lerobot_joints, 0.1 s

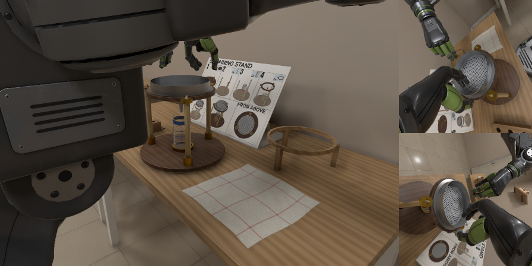R joints 98 5 -90 92 92 -44 -35, 427 195 294, 46 21 -86, -41 91 0, 37, tips 15 21 125, 24 73 126, 7 73 125, -10 40 66, -21 39 60. L joints 81 96 -67 121 112 -69 -46, 355 359 292, 17 15 -97, -41 91 7, 37, tips 15 -21 124, 24 -73 125, 6 -73 125, -10 -40 66, -22 -39 59. Torso joints 442. Base. Camera -21 -415 395, 53 76 -38, 82 -57 -1
{"right_j1.pos": 98.1, "right_j2.pos": 5.4, "right_j3.pos": -89.9, "right_j4.pos": 92.1, "right_j5.pos": 91.6, "right_j6.pos": -44.4, "right_j7.pos": -35.0, "right_grip.pos": 39, "right_thumb_x.pos": 14.8, "right_thumb_y.pos": 20.7, "right_thumb_z.pos": 124.6, "right_index_x.pos": 23.7, "right_index_y.pos": 73.1, "right_index_z.pos": 125.9, "right_middle_x.pos": 6.8, "right_middle_y.pos": 72.7, "right_middle_z.pos": 125.2, "right_ring_x.pos": -10.1, "right_ring_y.pos": 40.1, "right_ring_z.pos": 66.1, "right_little_x.pos": -21.2, "right_little_y.pos": 38.9, "right_little_z.pos": 59.5, "left_j1.pos": 81.0, "left_j2.pos": 96.1, "left_j3.pos": -66.6, "left_j4.pos": 121.1, "left_j5.pos": 112.0, "left_j6.pos": -69.4, "left_j7.pos": -45.6, "left_grip.pos": 39, "left_thumb_x.pos": 14.5, "left_thumb_y.pos": -20.8, "left_thumb_z.pos": 124.3, "left_index_x.pos": 23.9, "left_index_y.pos": -73.0, "left_index_z.pos": 125.1, "left_middle_x.pos": 6.4, "left_middle_y.pos": -72.8, "left_middle_z.pos": 125.1, "left_ring_x.pos": -9.8, "left_ring_y.pos": -40.3, "left_ring_z.pos": 66.0, "left_little_x.pos": -21.7, "left_little_y.pos": -39.4, "left_little_z.pos": 59.2, "t1.pos": 442.5, "forward.pos": 0.0, "left.pos": 0.0, "turn_left.pos": 0.0}

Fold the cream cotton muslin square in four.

{"right_j1.pos": 100.2, "right_j2.pos": 5.1, "right_j3.pos": -89.3, "right_j4.pos": 91.4, "right_j5.pos": 94.3, "right_j6.pos": -45.2, "right_j7.pos": -35.7, "right_grip.pos": 39, "right_thumb_x.pos": 15.3, "right_thumb_y.pos": 21.0, "right_thumb_z.pos": 124.5, "right_index_x.pos": 23.6, "right_index_y.pos": 73.2, "right_index_z.pos": 125.9, "right_middle_x.pos": 7.2, "right_middle_y.pos": 72.8, "right_middle_z.pos": 125.0, "right_ring_x.pos": -10.2, "right_ring_y.pos": 40.1, "right_ring_z.pos": 66.1, "right_little_x.pos": -21.0, "right_little_y.pos": 38.9, "right_little_z.pos": 59.3, "left_j1.pos": 82.5, "left_j2.pos": 95.0, "left_j3.pos": -64.4, "left_j4.pos": 120.0, "left_j5.pos": 113.0, "left_j6.pos": -72.8, "left_j7.pos": -44.3, "left_grip.pos": 39, "left_thumb_x.pos": 14.6, "left_thumb_y.pos": -20.9, "left_thumb_z.pos": 124.3, "left_index_x.pos": 23.4, "left_index_y.pos": -73.1, "left_index_z.pos": 125.0, "left_middle_x.pos": 5.9, "left_middle_y.pos": -72.6, "left_middle_z.pos": 125.0, "left_ring_x.pos": -9.8, "left_ring_y.pos": -40.3, "left_ring_z.pos": 65.5, "left_little_x.pos": -21.6, "left_little_y.pos": -39.4, "left_little_z.pos": 59.3, "t1.pos": 439.0, "forward.pos": 0.0, "left.pos": 0.1, "turn_left.pos": 0.0}
